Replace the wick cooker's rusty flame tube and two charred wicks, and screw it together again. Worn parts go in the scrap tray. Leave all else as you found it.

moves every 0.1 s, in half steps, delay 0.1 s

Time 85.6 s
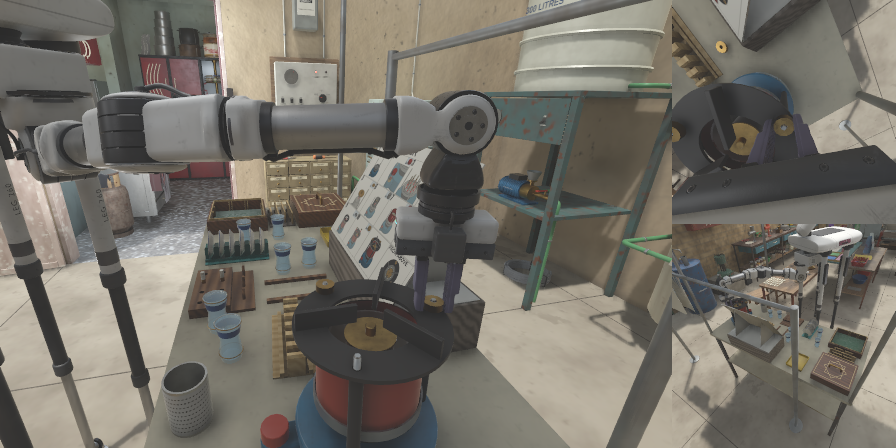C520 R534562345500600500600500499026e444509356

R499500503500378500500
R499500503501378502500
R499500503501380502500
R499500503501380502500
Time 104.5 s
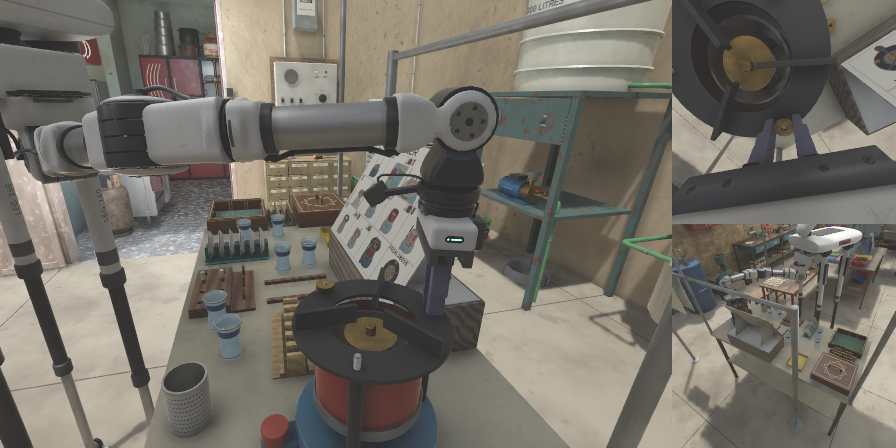C520 R534561345500600500499500600024e444510356

R501500502500376500500
R501500504500376500500
R501500504500378500500
R501500504500378500500
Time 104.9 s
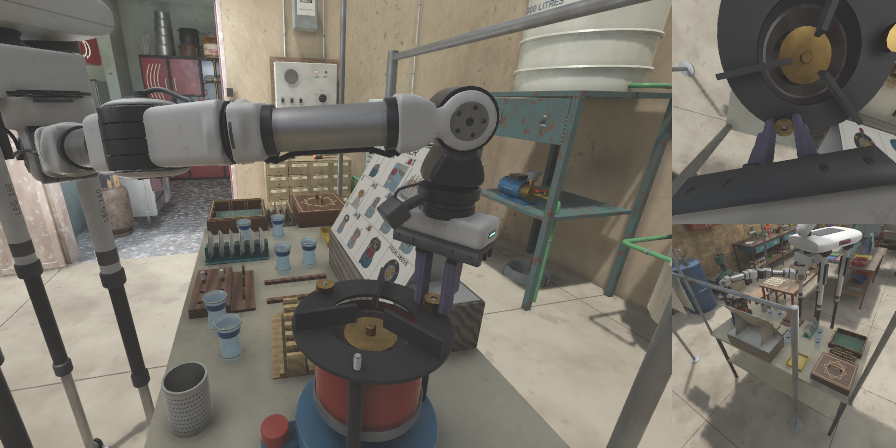C520 R534561345500600500415500552024e444510356

R499500504500378500500
R499500504500378500500
R499500504500376500500
R499500503500376500500
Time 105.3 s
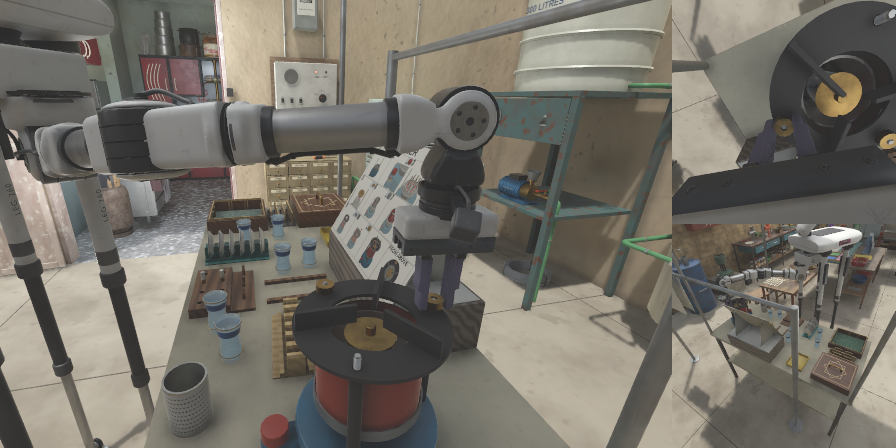C520 R534561345500600500403500477024e444511356

R499500503500378500500
R499500503500386500514
R497500503501428502510
R497500503501472502500
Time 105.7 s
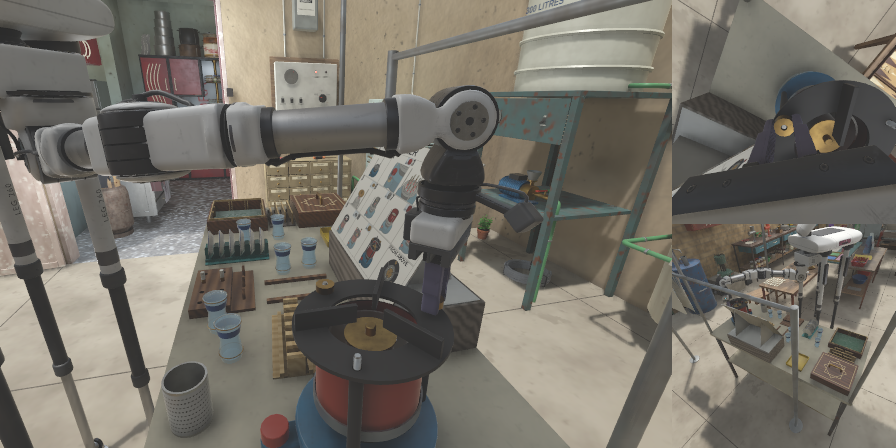C520 R534561345501600500455500410024e444511356

hold
hold
hold
R502500499500508500500
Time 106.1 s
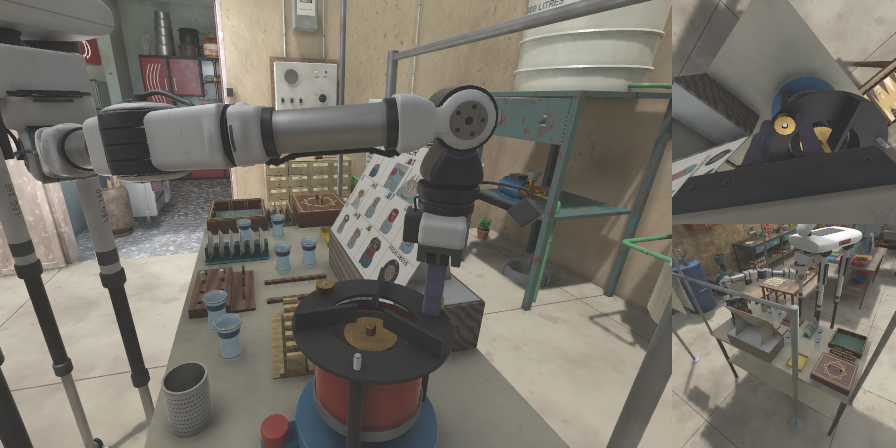C520 R534561346500600500467500406034e444511356

R500500500500546500500
R500500500500590500500
R500500500500610500500
R500500500500614500500
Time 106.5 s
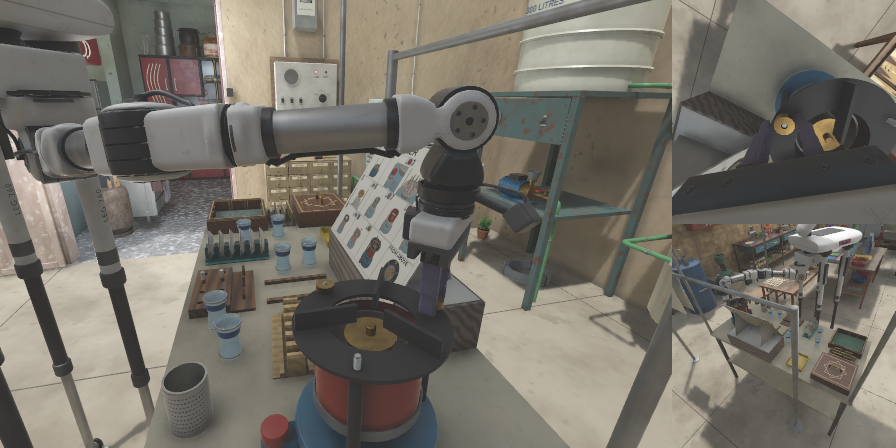C520 R534561346500600500438500422034e445511356

R500500500500614500500
R499500498500614500500
R500500500500614500500
R500500500500614500500
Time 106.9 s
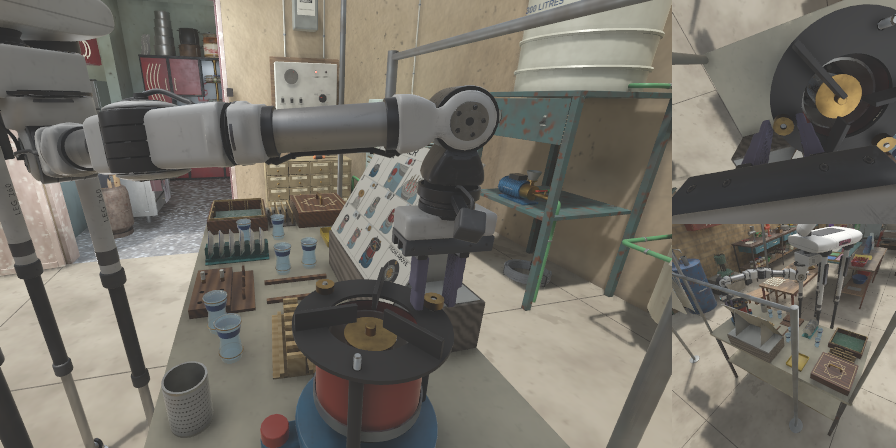C520 R534561346500600500400500504034e444511356

R500500500500612500500
R500498500500612500500
R500498500500614500500
R500500500498614501500
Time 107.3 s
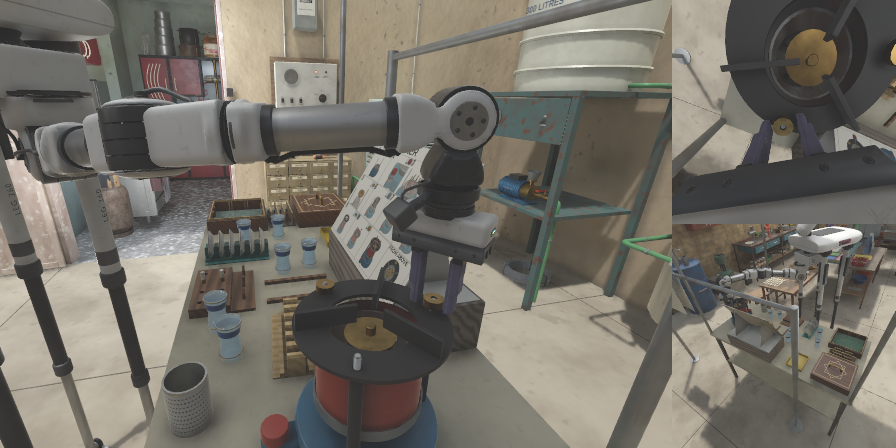C520 R534561346500600500435500576034e444510356

R500502500498614501500
R501502502499614498500
R500500500499614498500
R499500498500614500500
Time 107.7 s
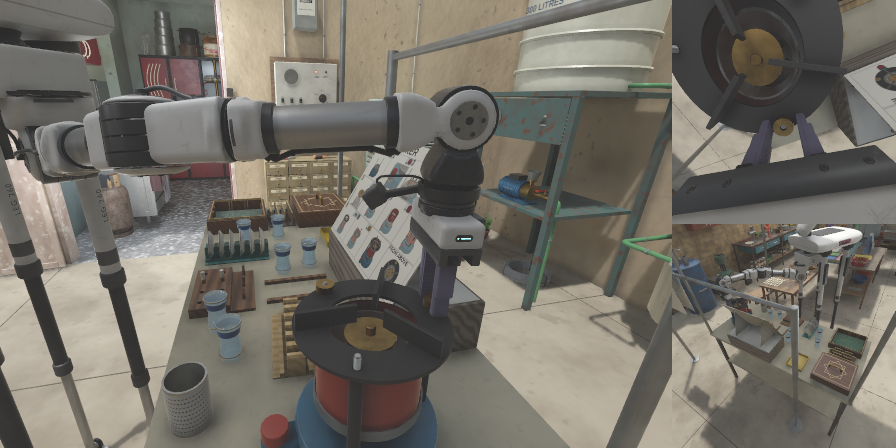C520 R534561346500600500503500600034e444510356

R500500500500614500500
R501500502500614500500
R501500502500614500500
R500500500500614500500
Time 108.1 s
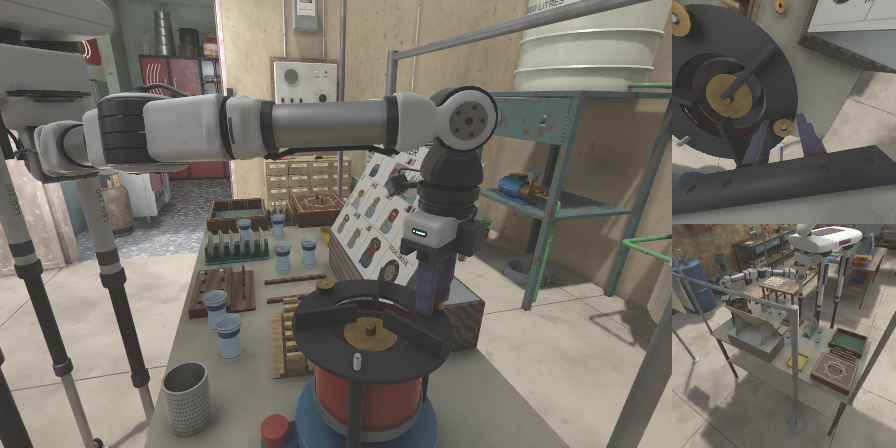C520 R534561346500600500583500556034e444509356

R500500500500612500500
R500498500500606500466
R500498500500568500500
R500500500
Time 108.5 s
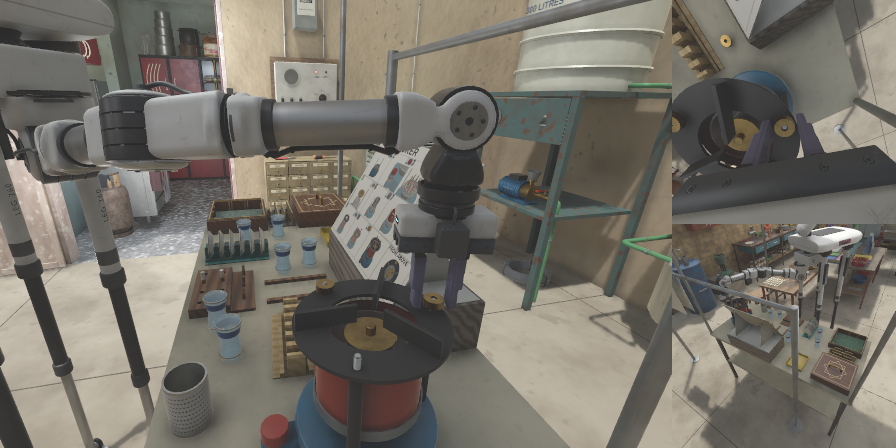C520 R534561346500600500598500482034e444508357

hold
R500502500500500500500
hold
R500500500
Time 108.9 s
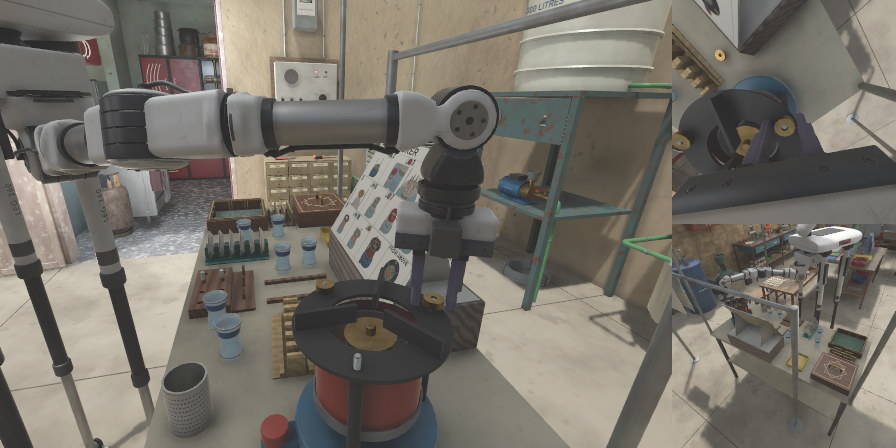C520 R534561346500600500597500477027e444508357

hold
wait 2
R498500501500454500500
R498500501500408500500
R498500501500388500500
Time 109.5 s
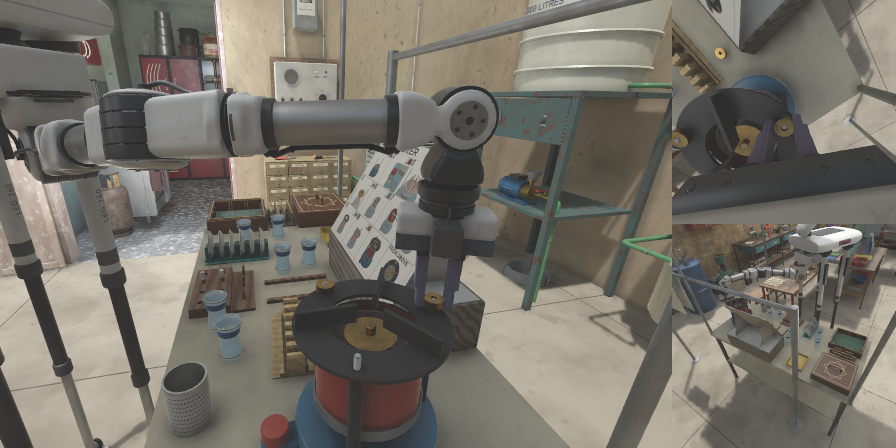C520 R534561346500600500599500489025e444508356

R498500501500384500500
R500500500500386500500
R500500500500386500500
R501500502500386500500
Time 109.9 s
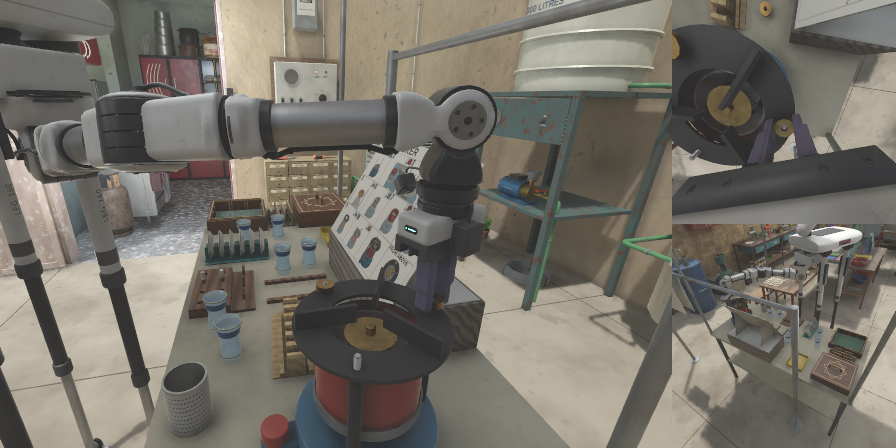C520 R534561346500600500575500566024e444509356

R501500502500386500500
R501500502500386500500
R501500504500386500500
R501500504500386500500
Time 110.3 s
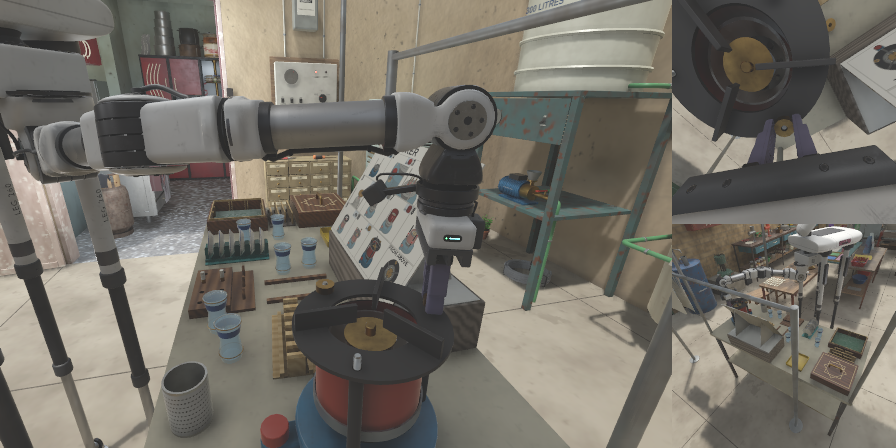C520 R534561345500600500491500600024e444510356

R501500504500386500500
R501500504500386500500
R501500504500386500500
R501498504500386500500
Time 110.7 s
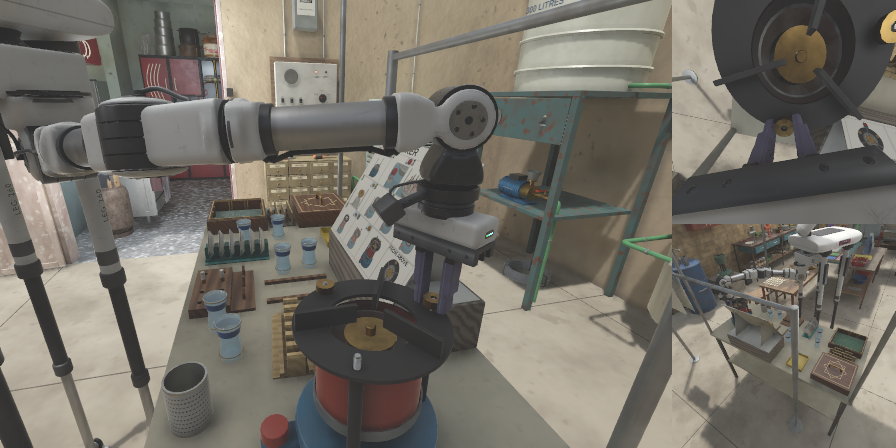C520 R534561345500600500420500560024e444510356

R502498506500386500500
R500498506501386502500
R498498507501386502500
R498500505501386502500
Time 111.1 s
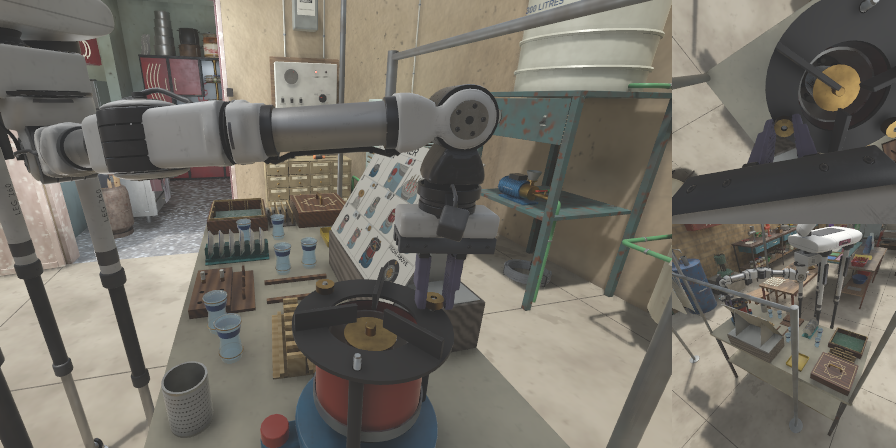C520 R534561345500600499400500492024e444510356

R498500505503386501500
R498500505501386502500
R498498505501392502500
R497494503501432502500
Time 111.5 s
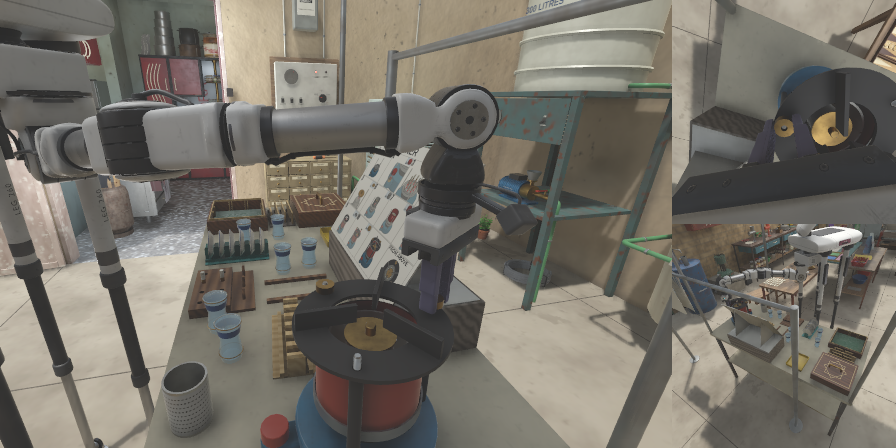C520 R534561345501600499439500420024e444511356

R497492503501474502500
R497492503
R497494503
hold
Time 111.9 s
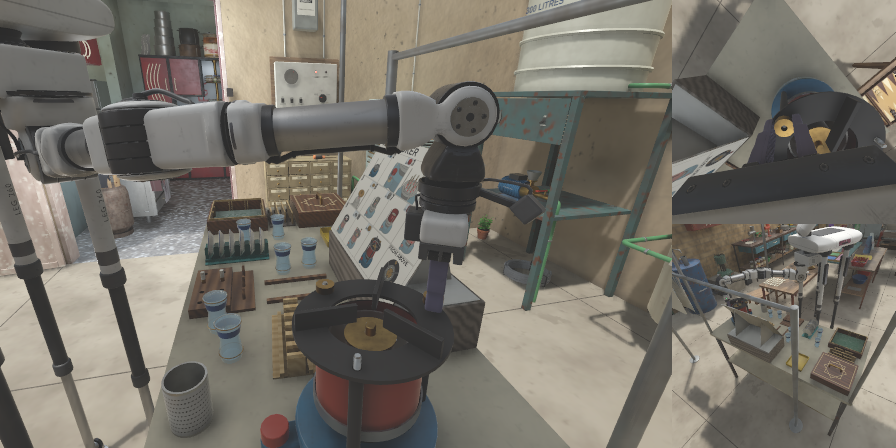C520 R534560345500600499467499406024e445511356

hold
R498478505
R498462507
R494454519503504501500
R491460533500508500500
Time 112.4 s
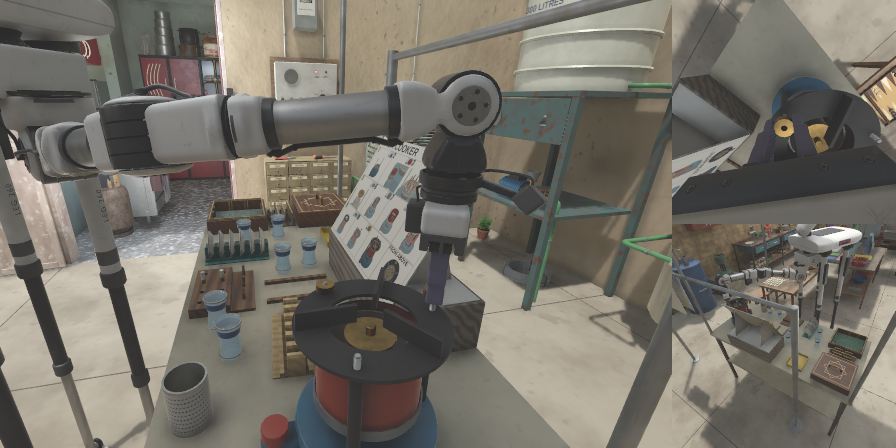C520 R534556346500600500467500406024e445509357

R484466555500512500500
R475470577500518500500
R468478593500524500500
R464486598500530500500
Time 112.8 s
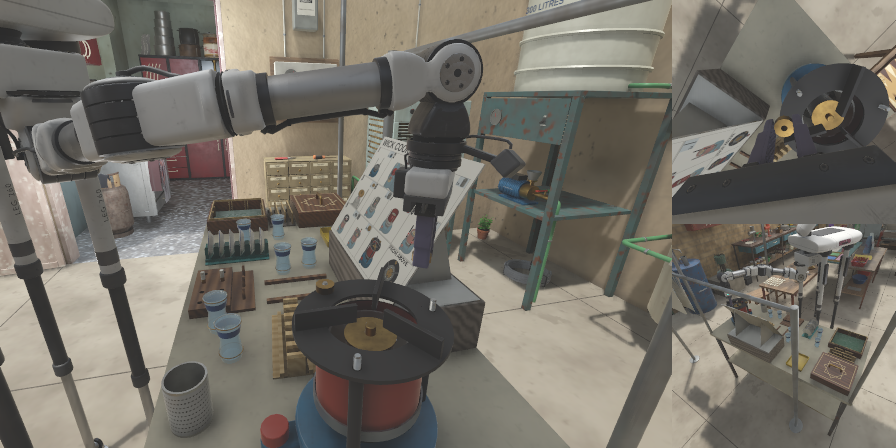C520 R530548360500600499457499410024e440503353

R458498601503532501500
R451504599503532501500
R446512596503532501500
R442518591500534500500
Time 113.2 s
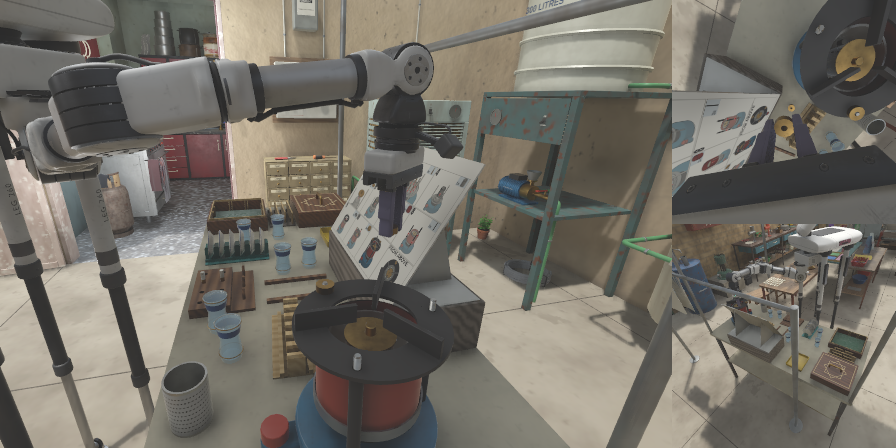C520 R522548378500600499440500420024e437502350

R440524588500534500500
R440530586503532501500
R439540584503532501500
R441546583503532501500
